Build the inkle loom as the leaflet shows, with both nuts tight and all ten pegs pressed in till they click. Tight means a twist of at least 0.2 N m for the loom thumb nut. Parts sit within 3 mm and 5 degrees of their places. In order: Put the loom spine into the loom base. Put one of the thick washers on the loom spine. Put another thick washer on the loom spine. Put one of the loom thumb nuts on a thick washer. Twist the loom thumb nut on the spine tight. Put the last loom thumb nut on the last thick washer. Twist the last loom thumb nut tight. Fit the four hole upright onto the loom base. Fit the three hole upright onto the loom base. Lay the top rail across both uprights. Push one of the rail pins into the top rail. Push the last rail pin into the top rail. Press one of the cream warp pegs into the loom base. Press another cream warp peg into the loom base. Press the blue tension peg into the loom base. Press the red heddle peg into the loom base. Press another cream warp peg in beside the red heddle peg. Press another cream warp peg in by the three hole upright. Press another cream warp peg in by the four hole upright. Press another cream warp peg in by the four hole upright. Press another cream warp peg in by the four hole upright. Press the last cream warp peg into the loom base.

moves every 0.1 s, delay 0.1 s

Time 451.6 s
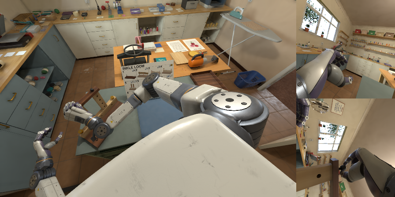C555 R404611317447512584430438465008t515530624i516563625m507545565r490542558l479541553e509594336 L364650293511531594579555473046t515484624i520423625m504423625r487422621l472420609e441633195

Rt500503499i500497499
Rt500501500i500499500
Rt500498500i500502500
Rt500496500i500504500
Rt500493500i500506500m500500501r500500501l500500501
Rm500500502r500498503l500499502
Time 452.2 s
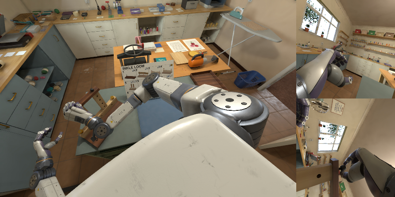C555 R404611317447512584430438465011t515528624i516565625m507545565r490542558l479541553e509594336 L364650293511531594579555473046t515484624i520423625m504423625r487422621l472420609e441633195

Rt500497500m500497505r500497504
Rm500499507
Rr500500502l500500502
Rr500500502
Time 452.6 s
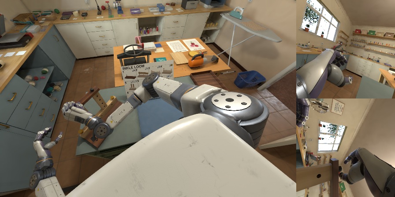C555 R404611317447512584430438465018t515523624i515570626m507542570r490539562l479540555e509594336 L364650293511531594579555473046t515484624i520423625m504423625r487422621l472420609e441633195

R500499501m500501502
Rr500500502l500500502
hold
Rl500500502
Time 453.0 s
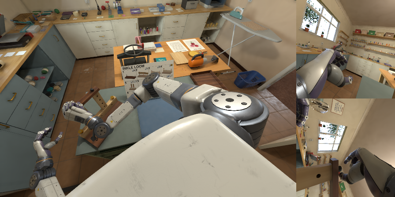C555 R404611317447512584430438465018t515523624i516570626m507544574r490539564l478540557e509594336 L364650293511531594579555473046t515484624i520423625m504423625r487422621l472420609e441633195

Rr500501501
R501500499 Lt500499500i501501500m500501500r500501500l500501500
R502498497l501499501e498497501 Lt500495500i500502500
R504496494 Lt500499500i500501500
R511493492500501499500
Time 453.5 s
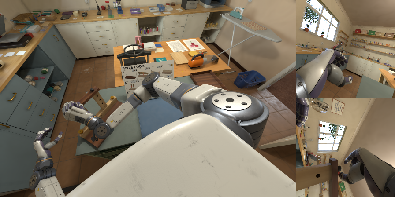C555 R405610317447512584430438465018t515523624i516570626m507544574r490540566l479539559e509593336 L364650293511531594579555473043t515482624i521424625m504423625r487423621l472421609e441633195

R520493491500502498500
R536498496500504497500
R550506503499506496500e529505509
R559512509499508495500e536504511 L506500502500501497500e498499493
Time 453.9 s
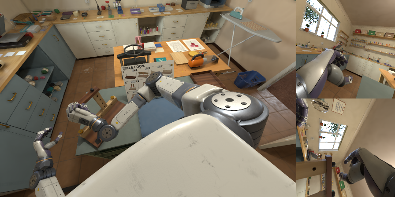C555 R416609314451514586427440468018t515523624i516570626m507544574r490540566l479539559e514594338 L364650293511531594579555473044t515483624i521424625m504424625r487423621l473421609e441633196

R562513511500509494500e539504510 L514499505500503492500e495497485
R563515512500510493500e543504507 L529500510501507483500e494495477
R564515513499510494500e545503506 L543500516501510474500e492494473
R564515512499510494500e545502504 L553500520501512469500
